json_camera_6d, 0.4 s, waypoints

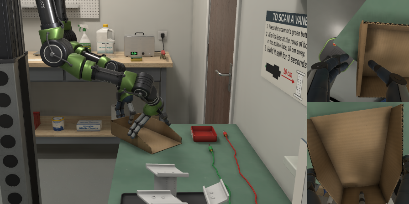R -14 124 1463, -13 90 43, -77 18 -61, 126, tips 0 -101 128, 12 99 131, -12 98 131. L -125 80 1590, 2 97 26, 63 19 -76, 45, tips 0 33 145, 12 -30 147, -12 -30 147. Base. Camera 1397, 0 -96 -28
{"right": {"position": [-0.014, 0.124, 1.463], "rotation": [0.620, 0.408, -0.670, -0.774, 0.178, -0.608], "gripper": 0.126, "thumb": [0.000, -0.101, 0.128], "index": [0.012, 0.099, 0.131], "middle": [-0.012, 0.098, 0.131]}, "left": {"position": [-0.125, 0.080, 1.590], "rotation": [0.779, -0.173, 0.602, 0.626, 0.190, -0.756], "gripper": 0.045, "thumb": [0.000, 0.033, 0.145], "index": [0.012, -0.030, 0.147], "middle": [-0.012, -0.030, 0.147]}, "base": [0.000, 0.000, 0.000]}

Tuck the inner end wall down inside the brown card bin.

{"right": {"position": [-0.014, 0.125, 1.463], "rotation": [0.620, 0.408, -0.670, -0.774, 0.178, -0.608], "gripper": 0.126, "thumb": [0.000, -0.100, 0.129], "index": [0.012, 0.099, 0.131], "middle": [-0.012, 0.099, 0.130]}, "left": {"position": [-0.137, 0.036, 1.595], "rotation": [0.779, -0.176, 0.601, 0.623, 0.121, -0.773], "gripper": 0.044, "thumb": [0.000, 0.032, 0.145], "index": [0.012, -0.030, 0.146], "middle": [-0.012, -0.030, 0.147]}, "base": [0.000, 0.000, 0.000]}
